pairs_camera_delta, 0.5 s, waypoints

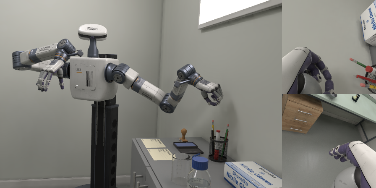R -415 -29 1222, -4 99 12, -41 9 -91, 96, tips 15 -12 123, 21 106 124, 4 106 125, -13 107 122, -28 104 102. L 351 55 1192, 45 89 6, -48 18 86, 0, tips 17 -38 106, 19 -53 108, 7 -43 72, -10 -41 64, -22 -39 58. Camera 419, 4 -99 -12

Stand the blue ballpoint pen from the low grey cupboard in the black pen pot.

R: position x=+0 y=+0 z=+0 | L: position x=-122 y=+123 z=-36 rotation rx=-9.9 ry=-11.8 rz=+29.5 grip=+12 thumb thumb_x=+0 thumb_y=+11 thumb_z=+0 index index_x=-2 index_y=-13 index_z=+0 middle middle_x=+0 middle_y=+0 middle_z=+1 ring ring_x=+0 ring_y=+0 ring_z=+2 little little_x=+0 little_y=+0 little_z=+2
